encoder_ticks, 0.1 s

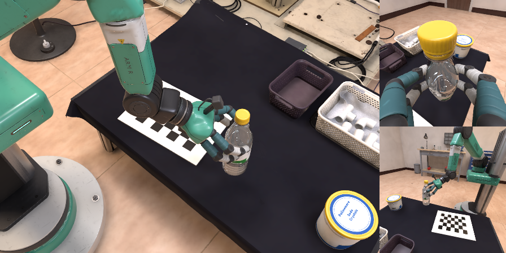R joints -50 55 121 14 -52 89, 484 428 201, 67 49 -56, 59 -81 0, 48, tips 18 -33 146, 18 30 146, -18 33 146, -18 -35 146. Torso joints 455. Camera 691 17 868, -39 44 -81, 75 66 0
1480,2671,3427,2212,1456,3062,48,18,-33,146,18,30,146,-18,33,146,-18,-35,146,455

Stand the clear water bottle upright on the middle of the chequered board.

1398,2656,3490,2268,1409,3076,33,18,-15,141,18,1,135,-18,2,136,-18,-1,135,455
